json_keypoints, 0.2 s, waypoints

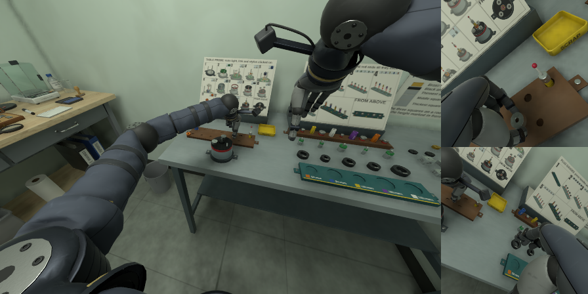R 495 7 270, 0 0 -100, 100 5 0, 96, tips 15 -12 123, 21 106 124, 4 106 125, -13 107 122, -28 104 102. L 714 225 42, 0 0 -100, -99 -15 0, 10, tips 15 -29 124, 15 -64 125, 7 -45 63, -10 -42 56, -22 -41 51. Camera 129 36 450, 71 33 -62, 42 -91 0
{"right": {"points": [494.9, 7.4, 389.6, 437.1, 4.4, 269.6, 553.0, 9.8, 269.7], "thumb": [14.9, -12.0, 123.1], "index": [21.1, 105.6, 124.2], "middle": [3.9, 106.3, 125.3], "ring": [-12.5, 106.7, 121.6], "little": [-28.2, 104.3, 102.2]}, "left": {"points": [715.0, 224.1, 162.1, 699.5, 222.3, 42.2, 729.3, 226.7, 42.1], "thumb": [15.2, -29.4, 124.2], "index": [15.1, -64.1, 125.2], "middle": [6.9, -44.9, 63.1], "ring": [-10.0, -42.2, 56.3], "little": [-21.6, -41.3, 51.2]}}

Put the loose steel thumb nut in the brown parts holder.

{"right": {"points": [494.5, 7.0, 389.8, 436.7, 4.0, 269.8, 552.6, 9.3, 269.9]}, "left": {"points": [714.1, 222.5, 150.9, 704.3, 221.8, 30.9, 724.1, 224.8, 30.9], "thumb": [16.2, -38.0, 122.2], "index": [16.2, -55.9, 122.4], "middle": [6.9, -45.0, 63.2], "ring": [-10.4, -41.9, 56.7], "little": [-21.2, -41.3, 51.2]}}
